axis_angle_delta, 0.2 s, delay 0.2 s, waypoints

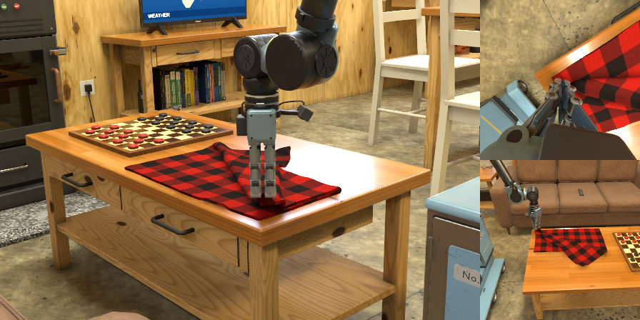R 298 -599 511, 1 0 -100, -70 -72 0, 3. Camera 1083 277 903, -62 -74 -27, -76 65 -3

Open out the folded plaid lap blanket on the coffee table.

position: 0.3 -0.6 -3.1; rotation: -0.44 -0.01 -0.90 0.8; gripper: 0.6
